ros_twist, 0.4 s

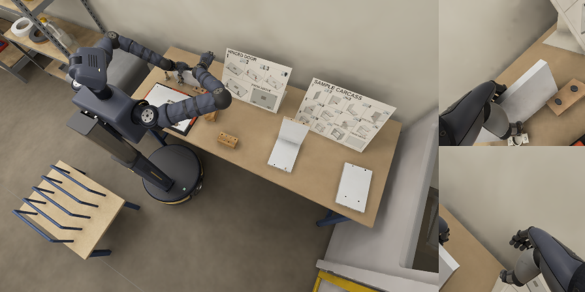R 597 -183 239, 44 13 -89, 85 25 46, 57, tips 15 10 124, 21 83 125, 4 83 125, -13 83 122, -28 85 109. L 564 6 82, 0 0 -100, -99 13 0, 49, tips 15 -15 124, 21 -79 125, 4 -79 125, -12 -79 122, -28 -82 109. Base. Camera -208 -839 1282, 30 28 -91, 47 -87 -11

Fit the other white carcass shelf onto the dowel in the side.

right_twist: {linear: {x: 0.000, y: 0.000, z: 0.000}, angular: {x: 0.00, y: 0.00, z: 0.00}}
right_gripper: {position: 0.057}
right_thumb: {thumb_x: 0.000, thumb_y: 0.000, thumb_z: 0.000}
right_index: {index_x: 0.000, index_y: 0.000, index_z: 0.000}
right_middle: {middle_x: 0.000, middle_y: 0.000, middle_z: 0.000}
right_ring: {ring_x: 0.000, ring_y: 0.000, ring_z: 0.000}
right_little: {little_x: 0.000, little_y: 0.000, little_z: 0.000}
left_twist: {linear: {x: 0.000, y: 0.000, z: 0.000}, angular: {x: 0.00, y: 0.00, z: 0.00}}
left_gripper: {position: 0.036}
left_thumb: {thumb_x: 0.000, thumb_y: -0.018, thumb_z: 0.000}
left_index: {index_x: 0.000, index_y: 0.021, index_z: 0.000}
left_middle: {middle_x: 0.000, middle_y: 0.018, middle_z: 0.000}
left_ring: {ring_x: 0.000, ring_y: 0.022, ring_z: 0.000}
left_little: {little_x: 0.000, little_y: 0.026, little_z: 0.000}
cmd_vel: {linear: {x: 0.000, y: 0.000}, angular: {z: 0.000}}
